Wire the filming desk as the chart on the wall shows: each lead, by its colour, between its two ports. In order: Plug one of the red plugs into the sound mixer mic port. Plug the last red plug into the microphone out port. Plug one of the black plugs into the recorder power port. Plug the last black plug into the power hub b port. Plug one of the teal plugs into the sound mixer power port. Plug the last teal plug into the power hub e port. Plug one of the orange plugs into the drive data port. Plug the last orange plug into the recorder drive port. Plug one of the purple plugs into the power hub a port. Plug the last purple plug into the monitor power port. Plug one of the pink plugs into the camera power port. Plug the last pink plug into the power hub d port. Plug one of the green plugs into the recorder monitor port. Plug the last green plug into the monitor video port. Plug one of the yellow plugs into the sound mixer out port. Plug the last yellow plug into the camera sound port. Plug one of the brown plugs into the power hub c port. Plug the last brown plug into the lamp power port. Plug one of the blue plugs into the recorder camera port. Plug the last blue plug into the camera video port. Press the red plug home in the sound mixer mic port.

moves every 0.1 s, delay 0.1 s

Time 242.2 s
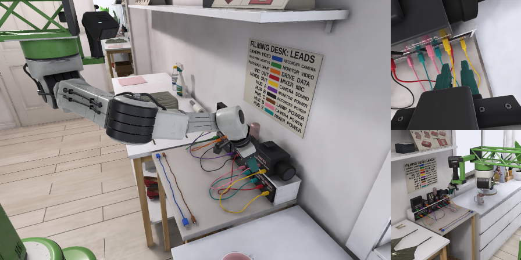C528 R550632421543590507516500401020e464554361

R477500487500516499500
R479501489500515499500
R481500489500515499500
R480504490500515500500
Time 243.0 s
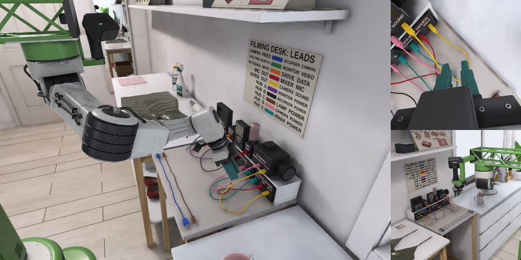C528 R533633412544589487471500404020e457558354

R482507491500515499500
R482504490500515499500
R481505491499515500500e497507498
R481506491499515500500
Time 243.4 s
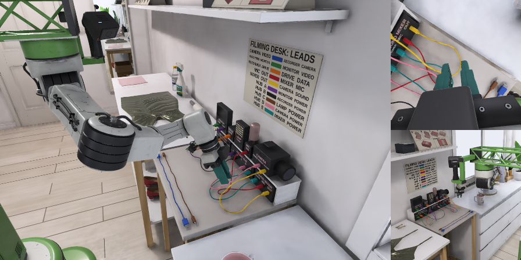C528 R525636408541588477450500413020e454562353

R480507492499515499500
R479508492499516499500e498509499
R479509493499516499500
R479510493499516499500
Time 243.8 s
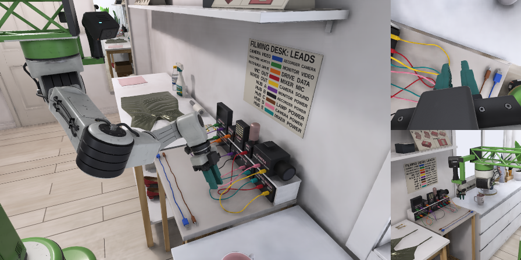C528 R516640404536587467432500427020e453567353

R479512494499516500500
R479514494499516500500
R479515494499515500500e497515501
R480516494499514500500
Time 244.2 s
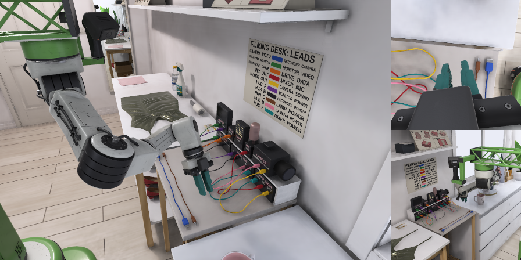C528 R507646402527587459417500445020e452574353

R480520494500513500500
R481524494500512500500
R484527494500510500500e494519502
R487530496500508500500
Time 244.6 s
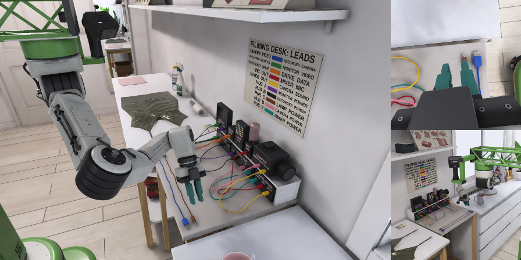C528 R499656399520587454408500460020e449582353

R491524497500505500500
R494515498500503500500
R497506499
R499502499
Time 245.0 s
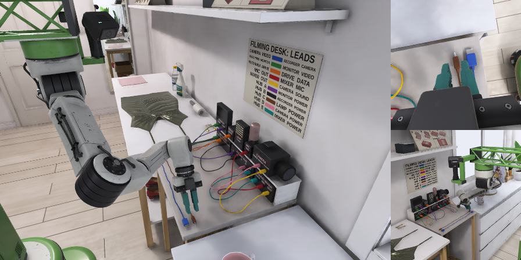C528 R496663399517587453406500466020e447587354

hold
hold
R501501499
R502504498
R502507497e502500501
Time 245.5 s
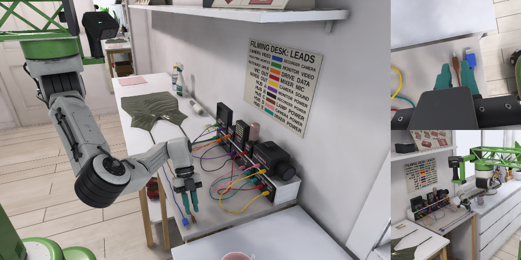C528 R497664398517587453406500465020e447587354

R502509497500499500500
R502510497
R501510497
R501507498
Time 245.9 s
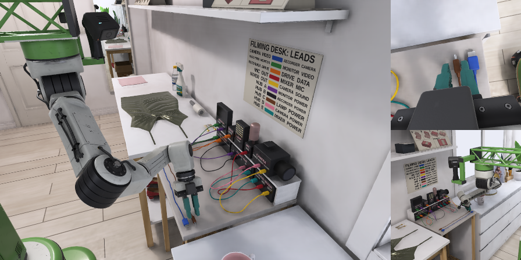C528 R498668397517587453406500465020e447588354

R501504499
hold
hold
R500500500
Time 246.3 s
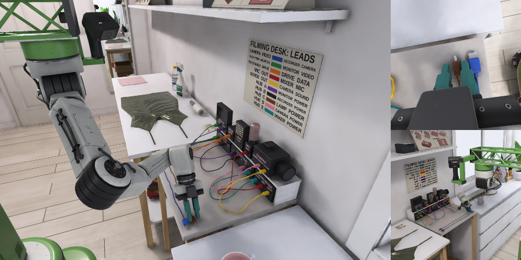C528 R498670396518587453406500465020e447589355

hold
hold
hold
R500499500500500500480
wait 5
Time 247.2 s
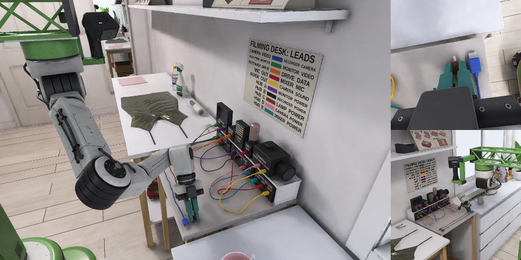C528 R498669396518587453406500465011e447589355

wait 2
R500494501
R501486501500498500500
R504477503500496500500e504485497
R508470506500494500500
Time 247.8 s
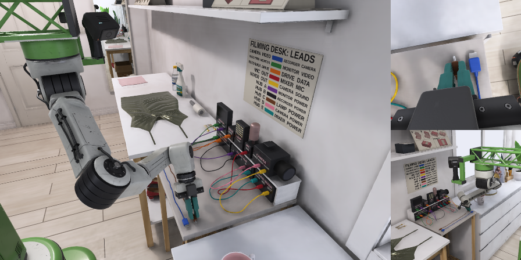C528 R498665397518587454407500463011e448586354

R515466511500491500500
R519466515500488500500e515476503
R522469519500486500500
R523473521500485500500
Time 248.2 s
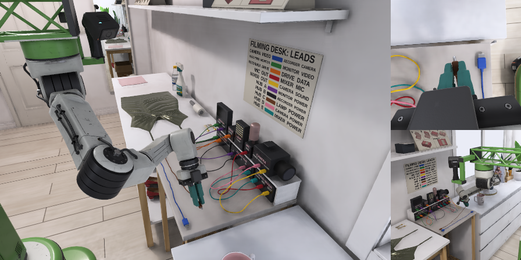C528 R505651402525587457414500449011e453576354

R521479523500485500500
R518483524500485500500e515485510
R516485525500485500500
R514486526500485499500
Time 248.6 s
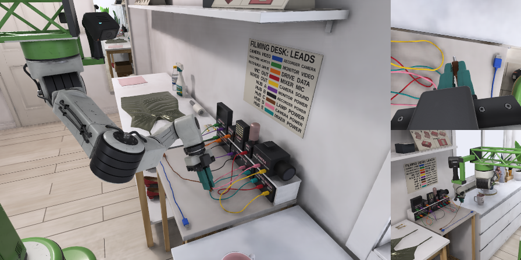C528 R514643412534587464427500432011e460570358

R512489528500485499500
R511491530500484500500e513490512
R511493530500484500500
R511495530500484500500
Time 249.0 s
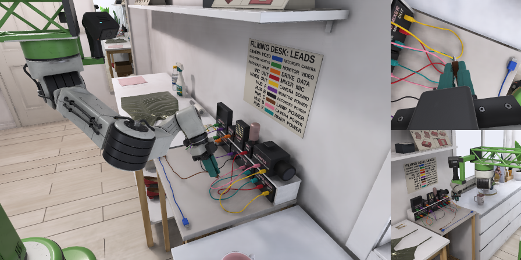C528 R519638424542586472445500417011e465566364

R510499530501484500500
R508501529501485500500e511497513
R505503530500485500500
R504504531500484500500
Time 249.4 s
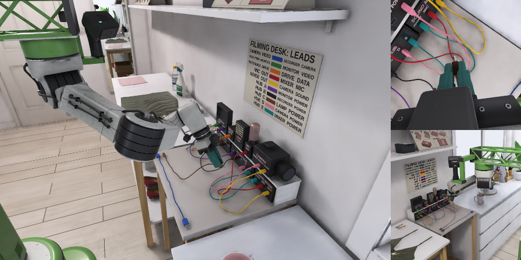C528 R524638437547587483465500406011e470566369

R503506531500484500500
R503508531500485500500e509503513
R504509530501485500500
R505509526501485500500
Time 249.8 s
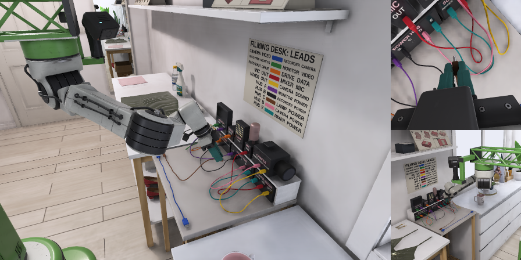C528 R525641450550587494488500401011e474567375

R508510524500484500500e506501510
R511512522500484500500
R514517520500484500500
R516523518501483500500
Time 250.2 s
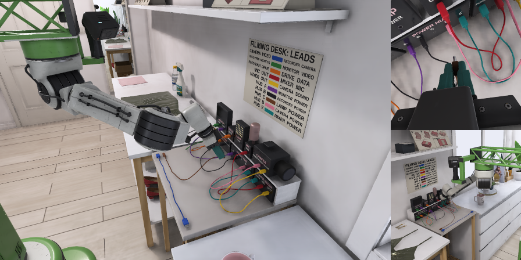C528 R530646460549587505511500401011e477569380

R518528516501484500500e505511512
R520530514500487499500
R523524510500491499500
R523516504500495500500
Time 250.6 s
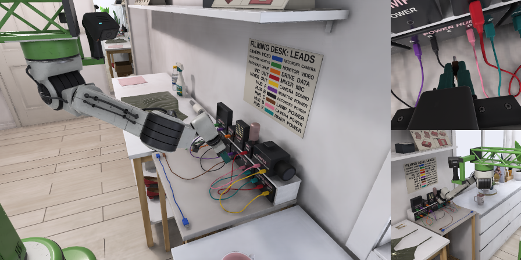C528 R538658467547587516532500405011e479574386

R517508501
R511502502501499500500e503498507
hold
hold
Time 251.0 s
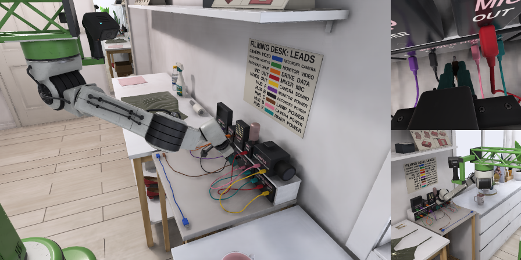C528 R544662468547587518535500406011e480575389

R500500500
hold
hold
R500499501
R502499501
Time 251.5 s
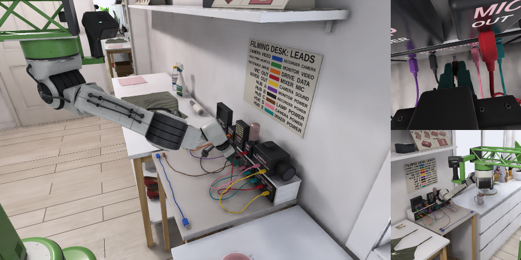C528 R545661468547587518535500406011e481574389

R504499502
R504499502
R504499501
R503500501
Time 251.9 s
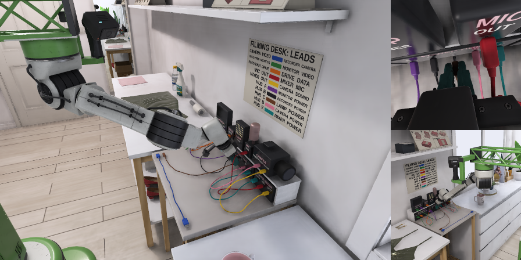C528 R546661468547587518535500406011e481574390

R503500501
R503499501
R503499501
R504499501
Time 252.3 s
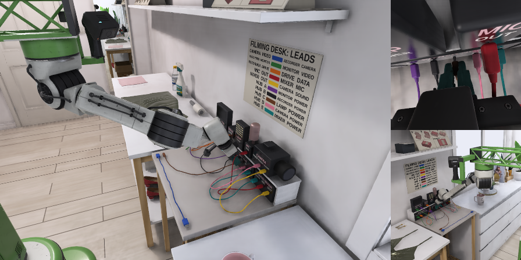C528 R547661469546587518535501406011e482574391

R504500501
R505500501
R506500501
R506500502
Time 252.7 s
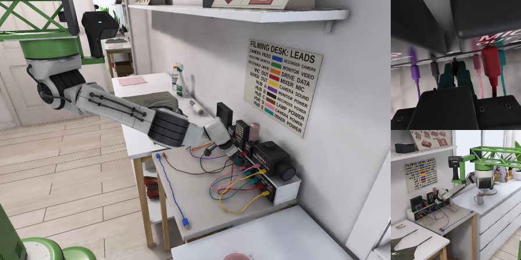C528 R548661469546587518535501407011e482574392

R506500502
R505500502
hold
hold
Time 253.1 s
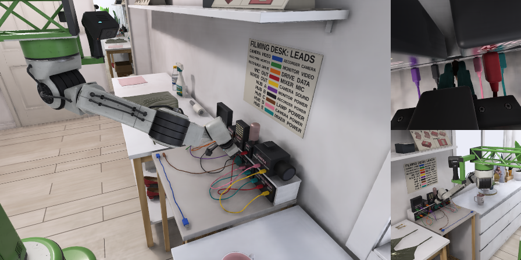C528 R549661469546587518535501406011e482574392

R502500500500500499500
R501500500
R500500499
R498500499
hold
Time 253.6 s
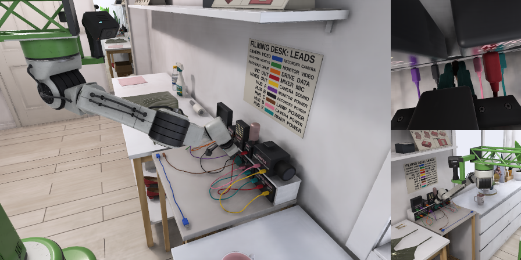C528 R549661469547587518536500407011e482574392

R498499499
hold
hold
R498499499500500500514
R499499499500500500509
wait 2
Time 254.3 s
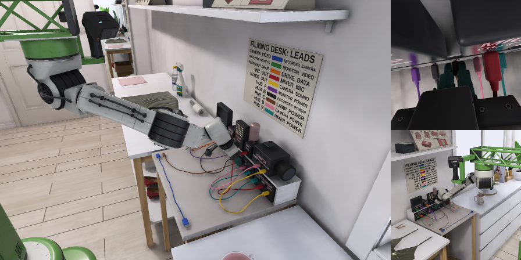C528 R549661469547586518536500407021e482575392

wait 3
R500500500
hold
hold
R495495499
R490489498
R485481497e499484489
